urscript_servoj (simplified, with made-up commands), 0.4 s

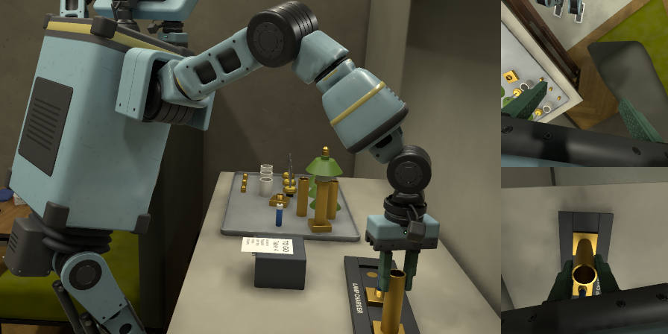R joints 5 122 -59 81 -20 43 62, 200 -752 948, 0 -1 -100, -86 51 0, 32. L joints 3 139 37 119 138 -79 47, 353 249 1213, 0 0 -100, 0 100 0, 110. Torso joints 471. Base. Camera -516 -1195 1382, 62 73 -28, 77 -63 4
right: servoj([0.0851, 2.1376, -1.0288, 1.4136, -0.3542, 0.7468, 1.0828])
right: rq_move(182)
left: servoj([0.0548, 2.4244, 0.6431, 2.0742, 2.4018, -1.3739, 0.8140])
left: rq_move(0)
set_torso([0.471])
set_base([0.000, 0.000, 0.0000])

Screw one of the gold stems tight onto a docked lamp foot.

right: servoj([0.0332, 2.1562, -1.0292, 1.4165, -0.2710, 0.7314, 1.2679])
right: rq_move(191)
set_base([0.000, 0.000, 0.0005])
